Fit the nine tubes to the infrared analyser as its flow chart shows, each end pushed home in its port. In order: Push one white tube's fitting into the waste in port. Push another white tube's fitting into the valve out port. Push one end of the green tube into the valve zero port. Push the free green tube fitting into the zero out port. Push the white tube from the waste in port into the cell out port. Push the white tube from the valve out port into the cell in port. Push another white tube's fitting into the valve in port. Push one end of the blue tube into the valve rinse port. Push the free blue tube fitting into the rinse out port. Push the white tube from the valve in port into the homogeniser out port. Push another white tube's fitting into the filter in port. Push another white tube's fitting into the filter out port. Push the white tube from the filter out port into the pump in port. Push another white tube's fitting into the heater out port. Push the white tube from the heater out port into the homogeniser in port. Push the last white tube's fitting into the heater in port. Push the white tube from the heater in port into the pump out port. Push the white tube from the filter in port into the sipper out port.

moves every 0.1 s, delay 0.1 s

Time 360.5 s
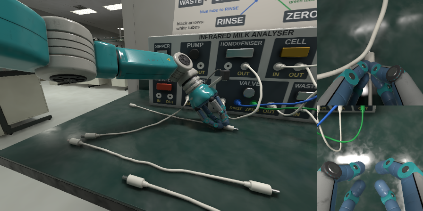C519 R618490284519582554549540423022t500482623i518500623m500518623r482500623e639451190 L548543337560571462504450414003t500505624i506500627m500489622r490500622e458496315 E519519

L495495493
L492494489t500491495i484500492m500509496r509500496
L489494486500501500500t500490494i482500490m500510495r510500494
L488494484500502500500t500489494i481500490m500511495r511500494
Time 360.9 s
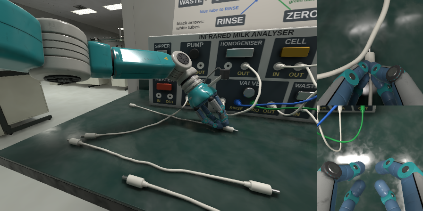C519 R618490284519582554549540423022t500482623i518500623m500518623r482500623e639451190 L546542335559571462504450414002t500505624i506500627m500489622r489500623e453497316 E519519

L487493484499502500500t500488493i480500488m500512493r513500492
L487490486t500487493i478500488m500514493r514500492
L487487488500498500500t500487492i477500486m500515491r515500491
L488484489500497500500t500486491i476500485m500516490r516500490
